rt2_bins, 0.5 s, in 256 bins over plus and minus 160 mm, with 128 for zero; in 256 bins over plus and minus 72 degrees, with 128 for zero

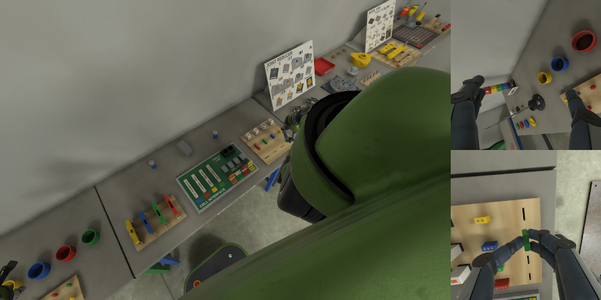R 383 -695 70, -6 0 -100, -100 -1 6, 2, tips 0 -10 144, 12 9 147, -12 10 146. L 473 509 249, 63 47 -62, -50 -37 -78, 126, tips 0 75 145, 12 -74 147, -12 -74 147. Base. Head -37 57. Camera 89 -45 927, 43 -33 -84, -60 -80 0

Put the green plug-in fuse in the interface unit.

0 133 218 142 128 130 128 255 128 128 128 128 128 128 128 128 128 128 128 128 128 128 128 0 128 128 128 128 128 128 128 128 128 128 128 128 128 128
